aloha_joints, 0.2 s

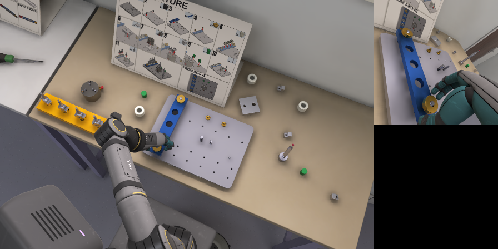R joints -10 -13 42 119 -27 82 110, 294 171 61, 0 0 -100, 59 -81 -1, 41, tips 13 13 105, 18 66 105, 3 66 105. Torso joints 385. Base. Camera 9 -63 1126, 34 16 -93, 44 -90 1
[-0.172, -0.232, 0.729, 2.072, -0.469, 1.430, 1.925, 0.50, 0.013, 0.013, 0.105, 0.018, 0.066, 0.105, 0.003, 0.066, 0.105, 0.385, 0.000, 0.000, 0.000]

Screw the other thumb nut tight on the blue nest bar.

[-0.334, -0.473, 0.507, 2.274, -0.421, 1.077, 1.364, 0.51, 0.013, 0.012, 0.105, 0.018, 0.066, 0.105, 0.003, 0.065, 0.105, 0.385, 0.000, 0.000, 0.000]
